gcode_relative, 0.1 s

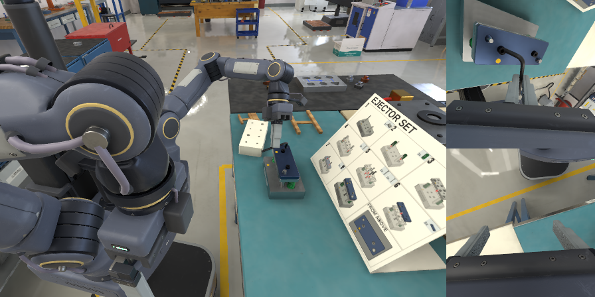R 302 -241 281, 0 0 -100, 0 100 0, 110. L 443 221 144, 5 -59 -80, 39 -73 57, 5. Base. Camera 424 -384 589, -19 76 -62, 97 22 -2

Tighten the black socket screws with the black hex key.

T2 G91 G1 X-0.2 Y-0.3 Z0.3 A0.1 B0.6 C-0.6 S0.0
